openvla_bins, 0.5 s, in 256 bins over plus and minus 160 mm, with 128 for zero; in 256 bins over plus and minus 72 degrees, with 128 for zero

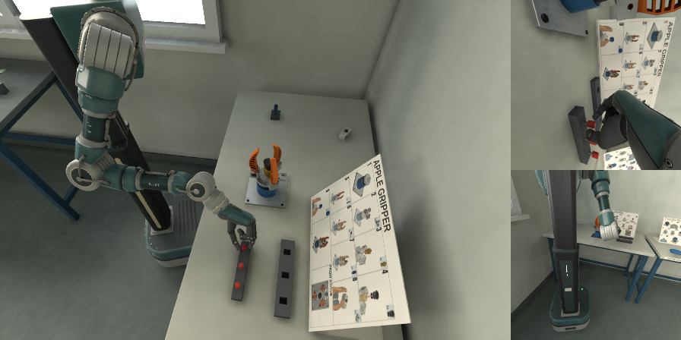R -34 226 839, 9 99 13, 99 -10 7, 10, tips 15 30 125, 15 65 126, 7 43 74, -10 40 66, -21 39 59. Base. Camera 1653, -1 -61 -79

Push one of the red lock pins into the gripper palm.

128 131 129 128 128 128 1 128 133 128 128 123 128 128 128 128 128 128 128 128 128 128 128 128 128
